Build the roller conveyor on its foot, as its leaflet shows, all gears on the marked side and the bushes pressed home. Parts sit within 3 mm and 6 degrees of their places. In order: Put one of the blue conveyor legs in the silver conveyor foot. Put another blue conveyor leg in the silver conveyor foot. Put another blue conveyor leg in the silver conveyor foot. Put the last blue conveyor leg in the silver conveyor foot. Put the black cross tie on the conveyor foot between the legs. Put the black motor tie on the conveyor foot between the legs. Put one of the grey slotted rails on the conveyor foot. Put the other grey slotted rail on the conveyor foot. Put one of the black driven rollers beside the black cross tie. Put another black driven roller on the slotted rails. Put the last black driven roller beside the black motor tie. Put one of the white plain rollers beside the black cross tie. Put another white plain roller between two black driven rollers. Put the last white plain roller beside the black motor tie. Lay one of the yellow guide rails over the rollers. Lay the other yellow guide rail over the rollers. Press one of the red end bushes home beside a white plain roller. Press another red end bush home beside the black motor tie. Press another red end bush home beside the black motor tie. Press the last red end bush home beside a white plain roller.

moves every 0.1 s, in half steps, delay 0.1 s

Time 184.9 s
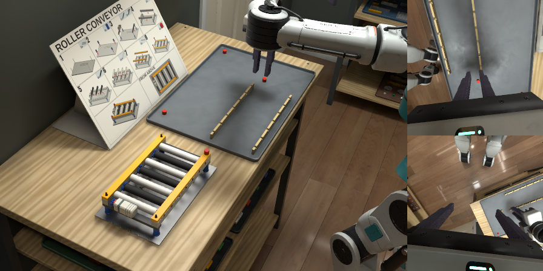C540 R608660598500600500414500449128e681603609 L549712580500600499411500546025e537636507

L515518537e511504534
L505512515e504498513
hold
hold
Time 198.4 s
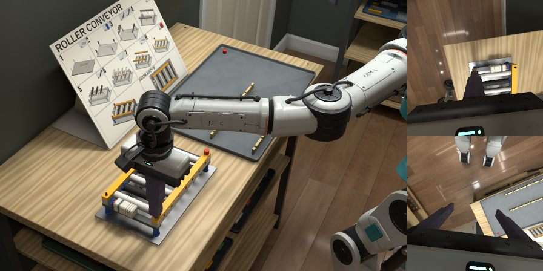C540 R608660598500600500414500449128e681603610 L480709435499600501411499546000e555640435

hold
L497524499
L499512498
L499502498
L498494501
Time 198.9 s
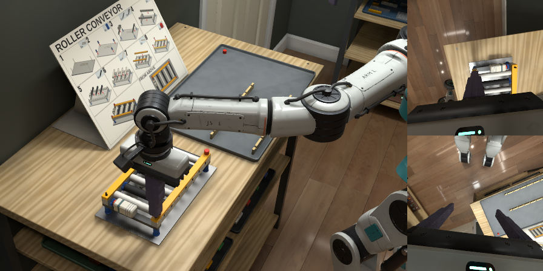C540 R608660598500600500414500449128e681604610 L480709435500600500411500546000e555640435

L500492500
hold
hold
hold
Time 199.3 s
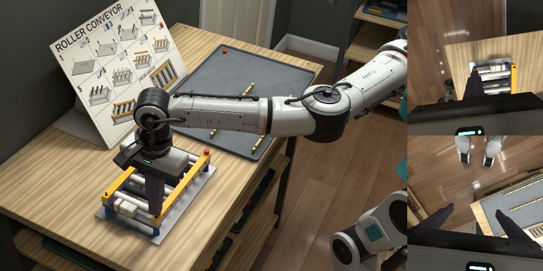C540 R608660598500600500414500449128e681603609 L480708435500600500411500546000e555639435

L500504500
L500508500
L500514500
L498520501
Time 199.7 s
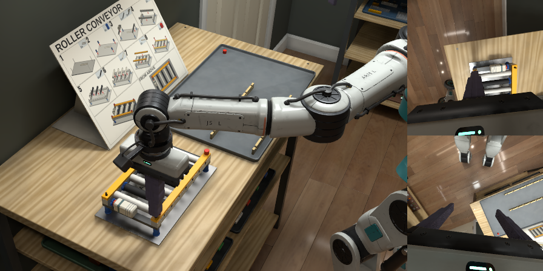C540 R608660598500600500414500449128e681603609 L480709435500600500411500546000e555639435

L498530501
L498540501
L497542499
L497542499
